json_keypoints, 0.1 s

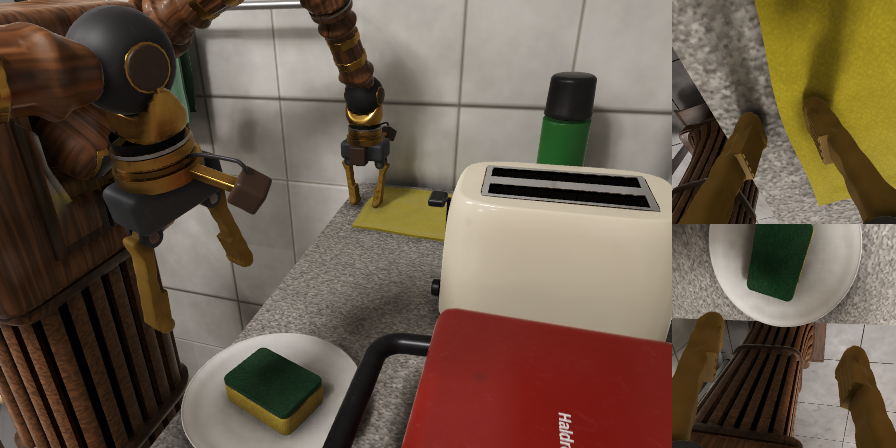R 399 -156 176, 0 17 -99, -30 -94 -16, 85. L 392 408 18, 0 0 -100, 100 -7 0, 30. Camera 663 -480 430, -32 83 -45, 94 34 -5
{"right": {"points": [399.1, -176.0, 294.0, 414.7, -106.2, 184.3, 383.5, -204.8, 167.2]}, "left": {"points": [392.3, 407.8, 138.0, 417.2, 406.4, 17.9, 367.3, 409.9, 18.0]}}

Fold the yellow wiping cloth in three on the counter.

{"right": {"points": [399.7, -175.9, 293.7, 415.3, -106.1, 184.0, 384.0, -204.7, 166.9]}, "left": {"points": [392.4, 407.6, 132.5, 417.1, 406.0, 12.4, 366.9, 409.6, 12.6]}}
